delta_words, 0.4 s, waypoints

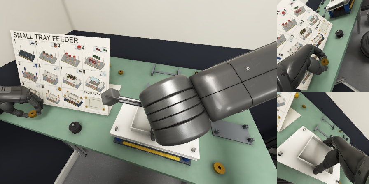R 57 318 190, 0 100 -1, 27 1 96, 96, tips 14 -13 123, 21 104 125, 4 102 125, -12 102 122, -28 98 106. L -401 366 244, 0 100 0, -82 0 -57, 20, tips 13 -27 124, 25 -62 126, 6 -61 125, -10 -43 56, -22 -42 51. Base. Head 1 35. Camera 422, 0 72 69, 100 0 0

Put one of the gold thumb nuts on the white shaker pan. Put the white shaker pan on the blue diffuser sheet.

R right 3 up 22 away 3t501495498i500507497m500508498r500509498l500507496 L right 76 up 44 away 7 ccw 17 close 15t504482495i497511496m500506498r500500500l501501501 B500500500
